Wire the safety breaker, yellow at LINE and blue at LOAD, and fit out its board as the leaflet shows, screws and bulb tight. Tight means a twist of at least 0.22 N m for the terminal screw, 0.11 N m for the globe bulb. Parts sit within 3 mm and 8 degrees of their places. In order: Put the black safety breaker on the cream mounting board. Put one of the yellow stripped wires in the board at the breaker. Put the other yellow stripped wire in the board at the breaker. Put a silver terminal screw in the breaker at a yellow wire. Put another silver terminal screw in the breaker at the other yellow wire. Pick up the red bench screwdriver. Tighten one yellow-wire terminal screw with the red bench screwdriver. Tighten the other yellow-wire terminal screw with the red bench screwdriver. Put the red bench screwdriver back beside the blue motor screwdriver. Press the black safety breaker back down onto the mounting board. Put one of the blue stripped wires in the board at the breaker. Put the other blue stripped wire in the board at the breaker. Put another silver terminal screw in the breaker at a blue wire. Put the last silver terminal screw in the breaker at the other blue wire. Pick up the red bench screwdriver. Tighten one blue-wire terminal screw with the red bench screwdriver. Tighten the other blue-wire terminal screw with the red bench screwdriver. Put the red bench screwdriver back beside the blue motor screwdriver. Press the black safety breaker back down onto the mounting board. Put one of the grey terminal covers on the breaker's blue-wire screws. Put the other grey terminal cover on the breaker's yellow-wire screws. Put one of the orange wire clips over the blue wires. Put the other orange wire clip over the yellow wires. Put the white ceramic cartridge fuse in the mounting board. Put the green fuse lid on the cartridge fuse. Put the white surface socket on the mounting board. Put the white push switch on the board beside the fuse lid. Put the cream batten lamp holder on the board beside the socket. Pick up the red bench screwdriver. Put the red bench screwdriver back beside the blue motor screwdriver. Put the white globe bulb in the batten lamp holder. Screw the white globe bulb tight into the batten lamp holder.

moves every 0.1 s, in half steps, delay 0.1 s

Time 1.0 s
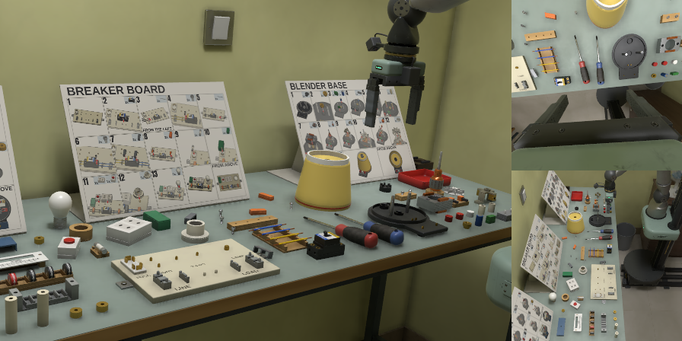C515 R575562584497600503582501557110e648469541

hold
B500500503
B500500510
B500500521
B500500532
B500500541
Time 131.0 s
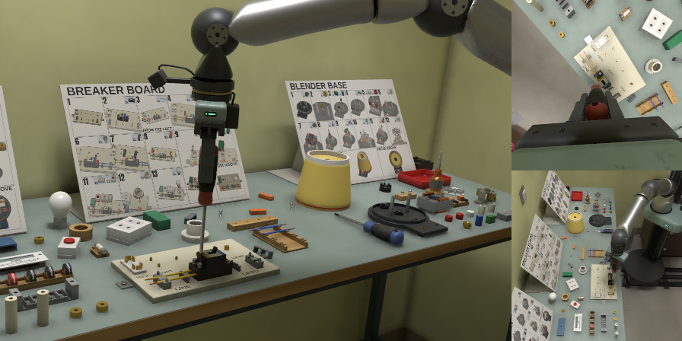C515 R486576509497600499485501599032e575501519

R500500500500412500500
R500500500500412500500
R500498500500410500500
R500498500500410500500
R500500500500412500500
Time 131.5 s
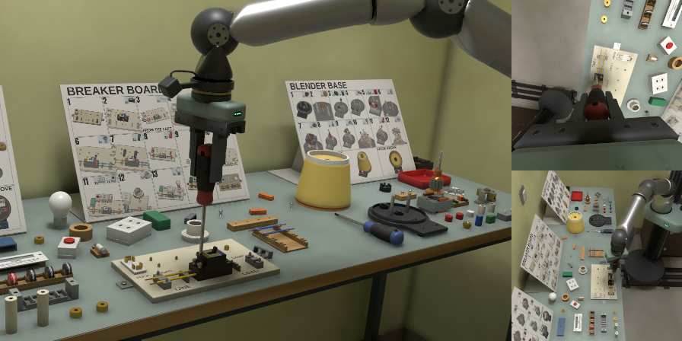C515 R487576509498600497421501561032e575502523

R500500500500412500500
R500500497500412500500
R502500501499410502500
R502500501499410502500
R500498500500418500500
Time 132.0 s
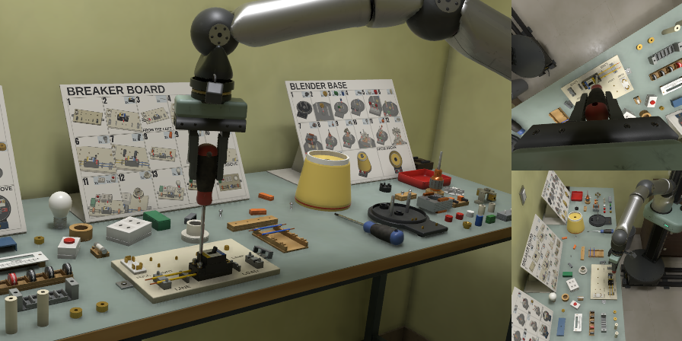C515 R487576509501600497402501481032e574502526

R500500500500450500500
R498500499500482500500
hold
hold
hold
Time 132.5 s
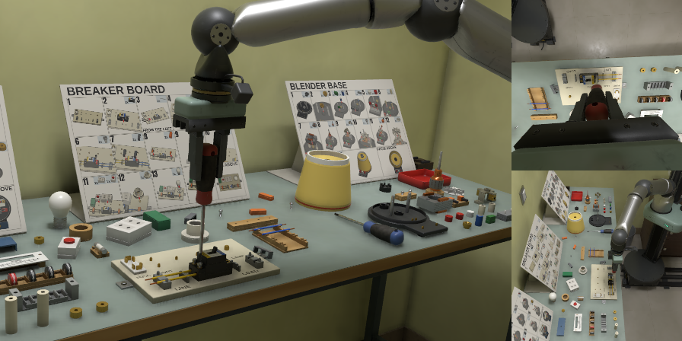C515 R487576510503600497422500437032e574503528

hold
hold
R502500501
R502502501
R500504500
R498506499
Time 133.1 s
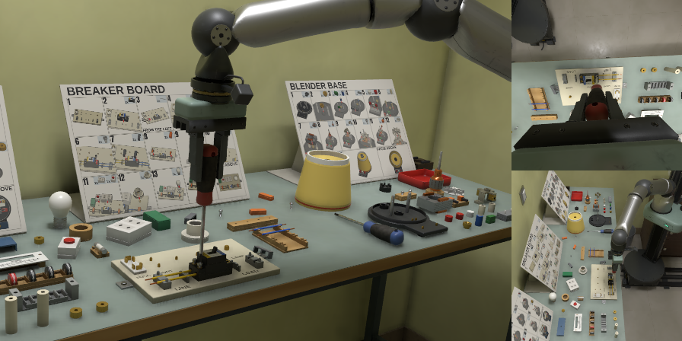C515 R488577510503600497422500437032e574503528

R498506499
R500506500
R500506500
hold
hold
hold
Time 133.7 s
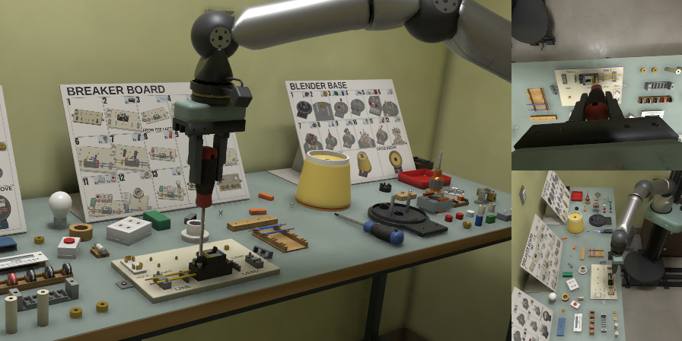C515 R487578510503600497422500437032e574504528

hold
hold
R500508500
hold
R500508500
hold
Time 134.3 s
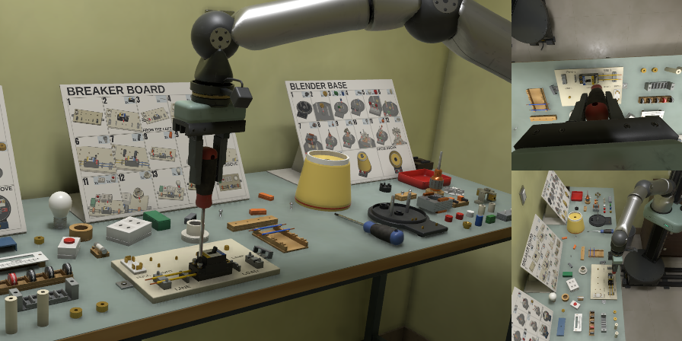C515 R487578510502600497422500437032e574504528

R500510500500512500500
R500510500500536500500
R500510500500552500500
R500510500500556500500
R500510500500558500500
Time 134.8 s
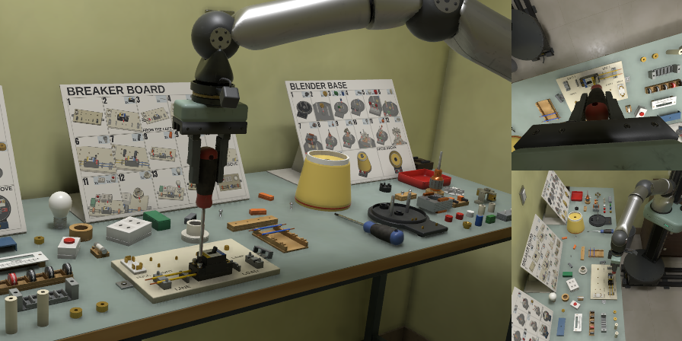C515 R487578509502600497410500457032e574503527

R500510500500558500500
R500510500500558500500
R500510500500558500500
R500510500500558500500
R502510501500558500500
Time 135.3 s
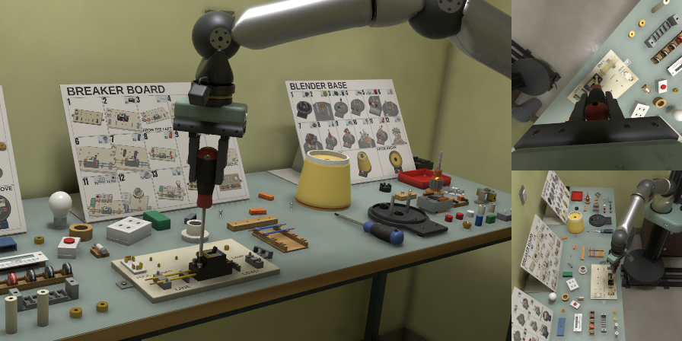C515 R487578509499600496401500515032e574502524

R500510503498556499500
R497510500500556497500
R498510499501558498500
R502510501500558500500
R502510501500558500500
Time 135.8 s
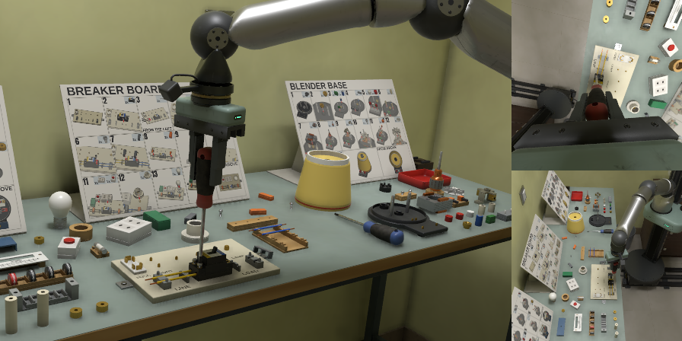C515 R487578509498600497423500564032e574502522

R498510499501558498500
R500512500501558498500
R502510501500558500500
R502510501500558500500
R500510500501558498500
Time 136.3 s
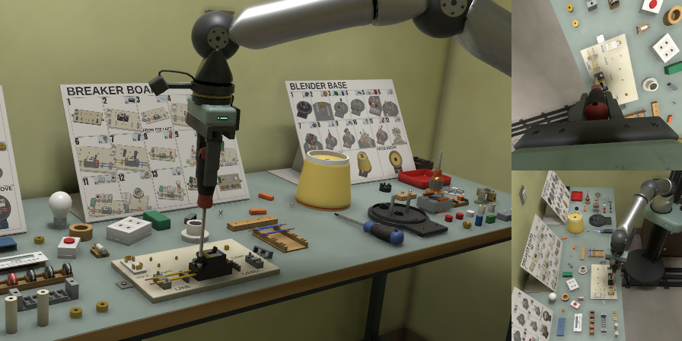C515 R486578509497600498462501593032e575501519

R500510500501558498500
R502512501500556500500
R502510501500556500500
R498510499501558498500
R498512499501558498500
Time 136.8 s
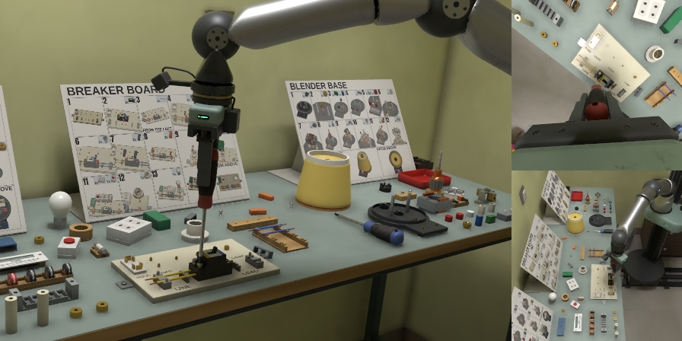C515 R486578509496600500515501599032e575501517

R502512501500558500500
R502510501500558500500
R502510501500558500500
R502510501500558500500
R502512501500558500500
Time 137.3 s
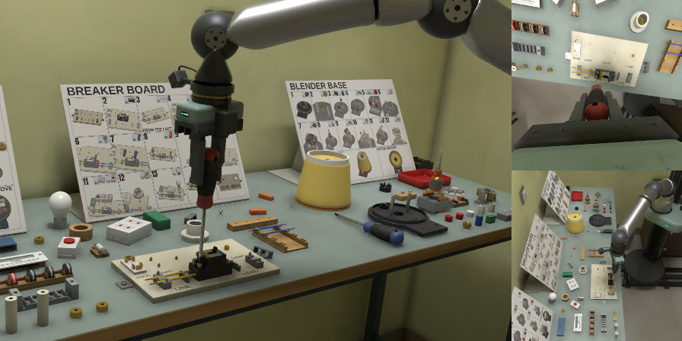C515 R486578510497600502564501577032e575501514

R500512497501558498500
R498510499501558498500
R500510503498556499500
R500512503498556499500
R502510501500558500500
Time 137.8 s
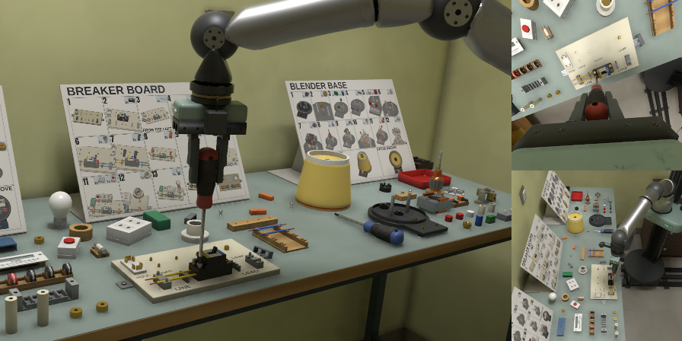C515 R486578510498600503596501528032e575501512

R500510500501558498500
R498510499501558498500
R498512499501558498500
R502510501500558500500
R502510501500558500500
